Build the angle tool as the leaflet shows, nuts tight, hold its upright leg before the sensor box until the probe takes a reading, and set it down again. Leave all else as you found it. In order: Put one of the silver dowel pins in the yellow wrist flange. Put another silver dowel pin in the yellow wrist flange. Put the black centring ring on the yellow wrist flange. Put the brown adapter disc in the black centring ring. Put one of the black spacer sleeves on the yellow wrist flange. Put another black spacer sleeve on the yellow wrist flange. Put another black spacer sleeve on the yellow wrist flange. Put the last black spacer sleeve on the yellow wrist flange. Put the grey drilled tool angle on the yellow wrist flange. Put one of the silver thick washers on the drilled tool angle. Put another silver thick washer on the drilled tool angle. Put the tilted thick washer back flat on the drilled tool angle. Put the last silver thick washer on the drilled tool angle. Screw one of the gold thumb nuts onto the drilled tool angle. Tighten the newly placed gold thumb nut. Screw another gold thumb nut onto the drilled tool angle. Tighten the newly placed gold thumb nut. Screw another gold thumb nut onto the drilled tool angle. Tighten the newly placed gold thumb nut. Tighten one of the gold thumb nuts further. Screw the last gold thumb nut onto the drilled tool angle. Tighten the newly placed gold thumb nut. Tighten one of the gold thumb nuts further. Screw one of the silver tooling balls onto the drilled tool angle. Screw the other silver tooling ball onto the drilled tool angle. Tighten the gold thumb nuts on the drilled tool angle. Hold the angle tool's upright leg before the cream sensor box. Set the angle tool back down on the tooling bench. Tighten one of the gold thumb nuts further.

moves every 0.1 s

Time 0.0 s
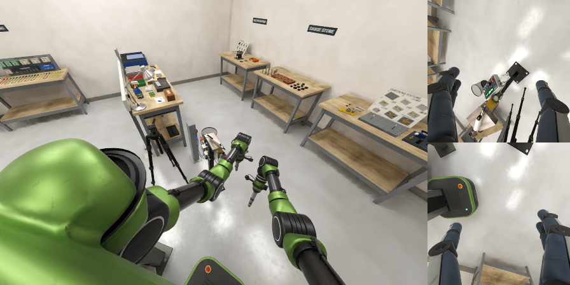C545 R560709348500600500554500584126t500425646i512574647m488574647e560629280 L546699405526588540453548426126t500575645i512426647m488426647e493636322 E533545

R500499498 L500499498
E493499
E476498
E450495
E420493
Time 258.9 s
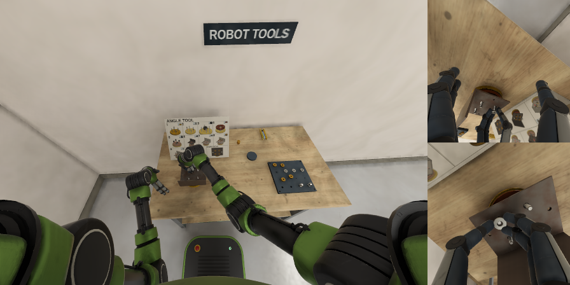C551 R458704356501600500595499469012t500484646i512516647m488511645e526646281 L422698334522597513449500586126t500575645i512426647m488426647e448658232 E500552

hold
R500500499
R500501500
R500502500
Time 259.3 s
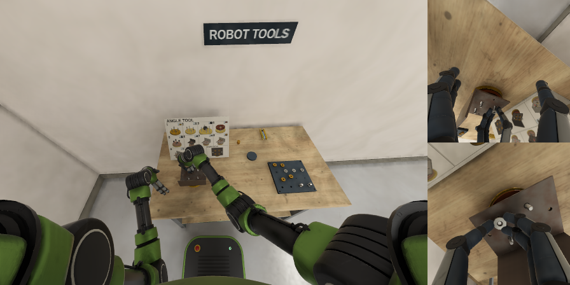C551 R458704356501600500595499469012t500484646i512516647m488511645e526646281 L422698334522597513449500586126t500575645i512426647m488426647e448658232 E500552

R501503500
R501503499
R501503498
R501503498
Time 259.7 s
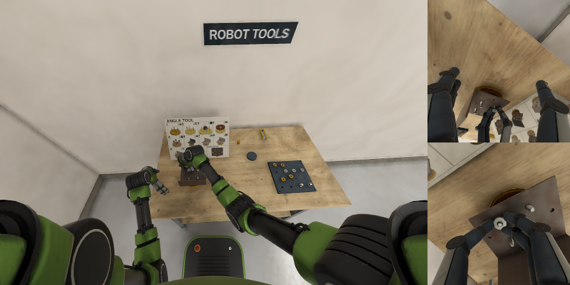C551 R458705356501600500595499469012t500484646i512516647m488511645e526646281 L422698334522597513449500586126t500575645i512426647m488426647e448658232 E500552

hold
R501501499
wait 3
Rt500503499i500496499
Rt500499500i500499500m500499500
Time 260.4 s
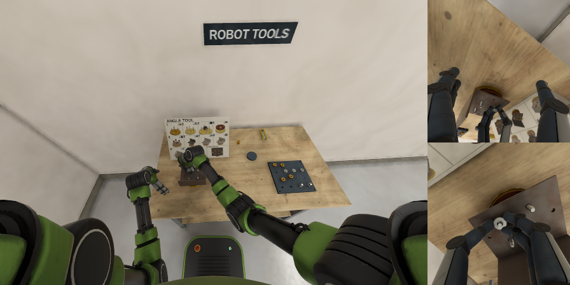C551 R458705356500600500595500469012t500484646i512516647m488511645e526646281 L422698334522597514449500586126t500575645i512426647m488426647e448658232 E500552

Rt500498500i500502500m500502500
Rt500497500i500503500m500503500
Rt500496500i500504500m500505500
Rt500493500i500507500m500508500
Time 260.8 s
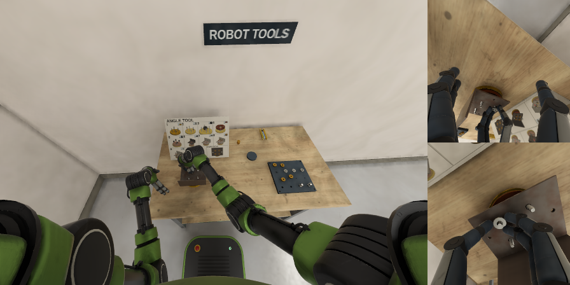C551 R458706356501600500595499469018t500481645i512519647m488514646e526646281 L422698334522597513449500586126t500575645i512426647m488426647e448658232 E500552

Rm500508501
Rt500494500i500506500
hold
Rm500502500
Ri500501500
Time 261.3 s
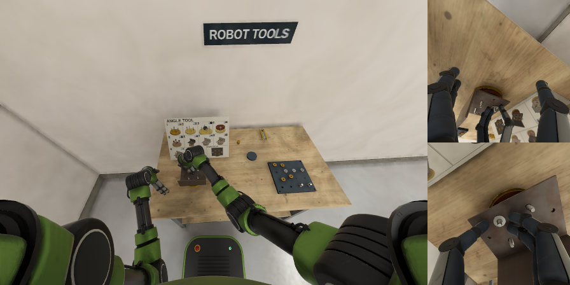C551 R458706356501600500595499469031t500475645i512525647m488521646e526646281 L422698334522597514449500586126t500575645i512426647m488426647e448658232 E500552

R501499499t500504499i500496499m500497499
Rt500510497i500492498m500493498
Rt500516495i500487497m500489497
Rm500491497
Rt500493503i500505502m500507502
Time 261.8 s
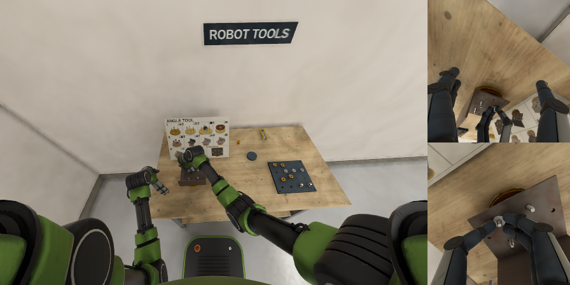C551 R458706356501600500595499469007t500489641i512514644m488512644e526646281 L422698334522597513449500586126t500575645i512426647m488426647e448658231 E500552

Rm500510503
Rt500489504
R501498499
R502493499i500501500
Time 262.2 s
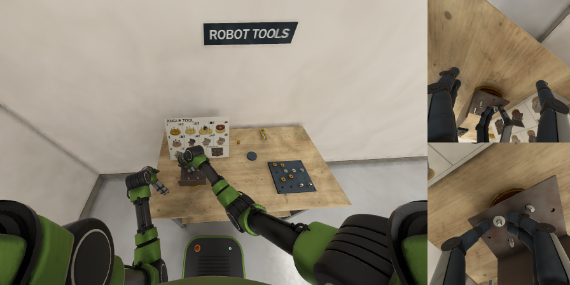C551 R458705356501600500595499469027t500478646i512522647m488521646e526646281 L422698334522597514449500586126t500575645i512426647m488426647e448658232 E500552

R503486499
R509478499
R517473499
R533475499
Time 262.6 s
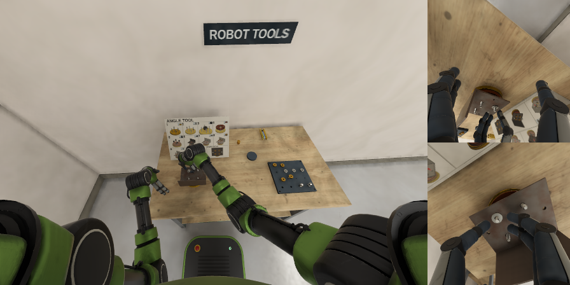C551 R460700356500600500595500469028t500477646i512522647m488522646e528647280 L422698334522597513449500586126t500575645i512426647m488426647e448658231 E500552

R549479500
R562486501
R570491502
R574495502
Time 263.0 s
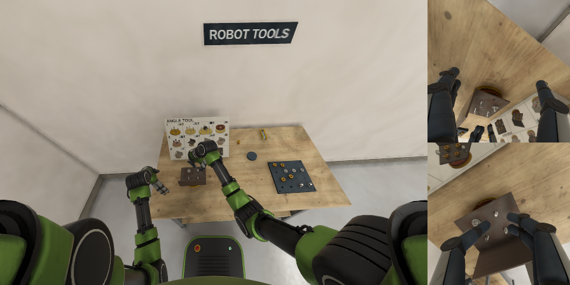C551 R477695357500600500595500469028t500477646i512522647m488522646e536651276 L422698334522597514449500586126t500575645i512426647m488426647e448658232 E500552

R576497502500500500500
R576498501500501500500
R576498501500503500500
R577499500500505499500
